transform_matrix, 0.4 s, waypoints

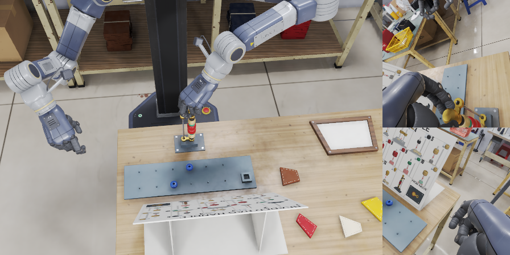R 529 -270 203, -9 33 -94, 97 26 0, 28, tips 16 17 107, 16 76 108, 6 44 74, -10 40 66, -22 39 59. L 442 53 197, 0 -1 -100, -53 85 -1, 16, tips 17 -31 124, 23 -62 125, 6 -62 125, -10 -43 56, -22 -42 51. Base. Camera 1102 -10 1101, -55 5 -83, 9 100 0
right matrix: -0.245 0.965 -0.090 0.529 0.906 0.261 0.333 -0.270 0.345 0.000 -0.939 0.203; gripper: 0.028; thumb: 0.016 0.017 0.107; index: 0.016 0.076 0.108; middle: 0.006 0.044 0.074; ring: -0.010 0.040 0.066; little: -0.022 0.039 0.059
left matrix: -0.847 -0.532 0.001 0.442 -0.532 0.847 -0.009 0.053 0.003 -0.008 -1.000 0.197; gripper: 0.016; thumb: 0.017 -0.031 0.124; index: 0.023 -0.062 0.125; middle: 0.006 -0.062 0.125; ring: -0.010 -0.043 0.056; little: -0.022 -0.042 0.051
base: 0.000 0.000 0.000

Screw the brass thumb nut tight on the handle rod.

right index: 0.016 0.077 0.107
left matrix: -0.894 -0.448 -0.001 0.442 -0.448 0.894 -0.008 0.052 0.004 -0.007 -1.000 0.197; gripper: 0.001; thumb: 0.013 -0.066 0.107; index: 0.020 -0.043 0.117; middle: 0.005 -0.043 0.115; ring: -0.010 -0.043 0.055; little: -0.021 -0.041 0.051
